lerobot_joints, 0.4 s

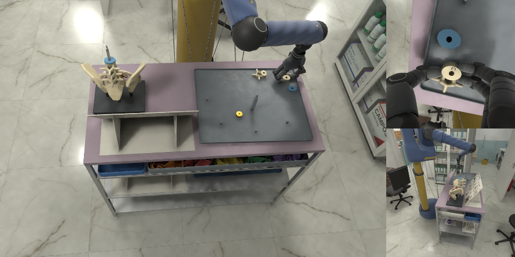R joints 74 29 -108 106 -69 -21 -80, 608 -85 886, 0 0 -100, -41 -91 0, 33, tips 0 -29 159, 15 26 160, -15 27 160. Torso joints 945. Base. Camera 1012 -1221 2159, -34 38 -86, 67 74 6
{"j1.pos": 74.0, "j2.pos": 29.3, "j3.pos": -108.2, "j4.pos": 106.4, "j5.pos": -68.6, "j6.pos": -20.8, "j7.pos": -80.3, "grip.pos": 22, "thumb_x.pos": 0.0, "thumb_y.pos": -29.1, "thumb_z.pos": 158.8, "index_x.pos": 15.2, "index_y.pos": 26.1, "index_z.pos": 160.2, "middle_x.pos": -15.2, "middle_y.pos": 26.9, "middle_z.pos": 160.2, "t1.pos": 945.4, "forward.pos": 0.0, "left.pos": 0.0, "turn_left.pos": 0.0}

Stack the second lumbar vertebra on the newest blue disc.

{"j1.pos": 74.0, "j2.pos": 29.3, "j3.pos": -108.2, "j4.pos": 106.4, "j5.pos": -68.5, "j6.pos": -20.8, "j7.pos": -80.3, "grip.pos": 11, "thumb_x.pos": 0.0, "thumb_y.pos": -23.2, "thumb_z.pos": 155.6, "index_x.pos": 15.2, "index_y.pos": 23.1, "index_z.pos": 158.1, "middle_x.pos": -15.2, "middle_y.pos": 24.0, "middle_z.pos": 158.1, "t1.pos": 945.4, "forward.pos": 0.0, "left.pos": 0.0, "turn_left.pos": 0.0}
